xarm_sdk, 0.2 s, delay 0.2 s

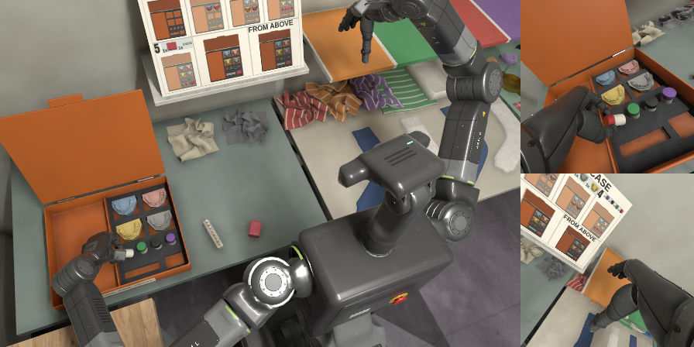R 470 -149 1307, 0 0 -100, 100 0 0, 96, tips 15 -12 123, 21 106 124, 4 106 125, -13 107 122, -28 104 102. L 304 550 863, 0 -29 -96, -100 0 0, 10, tips 15 -28 124, 16 -62 126, 7 -45 63, -10 -42 57, -22 -42 51. Base. Camera -132 360 1901, 46 -23 -86, -34 -94 7
right.set_servo_cartesian([469.7, -149.1, 1306.6, 180.0, 0.0, 89.9])
right.set_gripper_position(850)
right.move_thumb(15.0, -12.0, 123.1)
right.move_index(21.1, 105.6, 124.2)
right.move_middle(4.0, 106.2, 125.3)
right.move_ring(-12.5, 106.7, 121.6)
right.move_little(-28.1, 104.4, 102.2)
left.set_servo_cartesian([304.0, 550.5, 863.1, 179.9, -16.7, -89.9])
left.set_gripper_position(86)
left.move_thumb(14.9, -28.4, 124.5)
left.move_index(16.2, -61.7, 125.8)
left.move_middle(6.9, -44.5, 63.2)
left.move_ring(-10.0, -42.1, 56.5)
left.move_little(-21.8, -41.6, 51.1)
base.move(0.0, 0.0, 0.0)

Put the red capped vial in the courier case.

right.set_servo_cartesian([469.4, -149.2, 1306.7, 179.9, 0.0, 89.9])
right.move_thumb(14.9, -11.9, 123.1)
left.set_servo_cartesian([297.4, 545.1, 870.3, 180.0, -1.3, -90.2])
left.set_gripper_position(0)
left.move_thumb(16.2, -43.8, 120.4)
left.move_index(18.2, -45.9, 120.6)
left.move_middle(6.9, -44.6, 63.2)
left.move_ring(-10.1, -41.9, 56.5)
left.move_little(-21.0, -40.9, 51.9)
base.move(0.1, -0.1, 0.0)
